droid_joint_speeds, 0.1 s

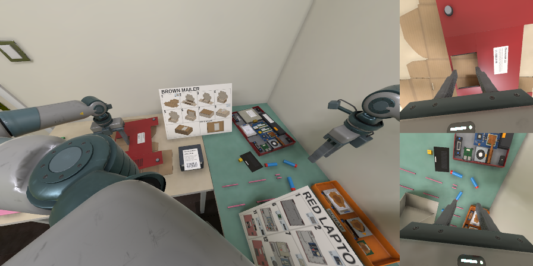R joints 101 29 -105 96 -82 80 5, 630 -128 202, 1 0 -100, 87 -50 1, 60. L joints 94 124 -114 116 -101 72 50, 172 678 57, 0 0 -100, 83 -56 0, 57. Torso joints 736. Base. Head 40 49. Camera 114 53 659, 50 42 -75, 64 -76 0

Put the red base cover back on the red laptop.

[0.03, 0.00, 0.03, 0.00, 0.03, 0.04, 0.00, 0.53, -0.09, 0.12, 0.71, 0.24, 0.36, 0.56, 0.20, 0.47, 0.009, 0.000, 0.000, 0.00, 0.00, 0.00]
